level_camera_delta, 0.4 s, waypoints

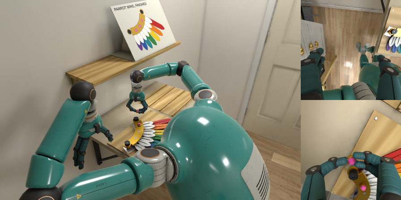R -88 719 1016, -3 100 0, 99 3 -16, 12, tips 0 -16 129, 12 12 131, -12 15 131. L -203 539 530, 0 100 0, 57 0 82, 126, tips 0 75 145, 12 -74 147, -12 -74 147. Base. Camera 774, -1 53 85, 100 2 0

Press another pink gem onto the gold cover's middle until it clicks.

R516488387498500499488t500503498i500497498m500495498 L500500500
